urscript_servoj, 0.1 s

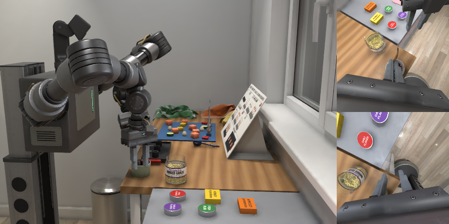R joints 125 41 -115 134 -72 18 45, 400 -268 103, 0 0 -100, -71 -71 0, 32. L joints 121 -6 -98 130 -60 -23 -20, 376 -107 130, 40 -48 -78, -89 -43 -19, 2. Torso joints 656. Base. Camera 613 -1344 511, -11 97 -21, 99 11 0
servoj([2.1823, 0.7205, -2.0001, 2.3467, -1.2509, 0.3168, 0.7940]) # right
rq_move(180) # right
servoj([2.1036, -0.1070, -1.7156, 2.2764, -1.0444, -0.3966, -0.3422]) # left
rq_move(251) # left
set_torso([0.656])
set_base([0.000, 0.000, 0.0000])

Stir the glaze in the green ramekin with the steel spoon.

servoj([2.1829, 0.7225, -2.0001, 2.3487, -1.2509, 0.3163, 0.7940]) # right
servoj([2.1153, -0.1329, -1.7091, 2.2806, -1.0523, -0.3975, -0.3080]) # left
rq_move(255) # left
set_base([0.000, 0.000, 0.0003])
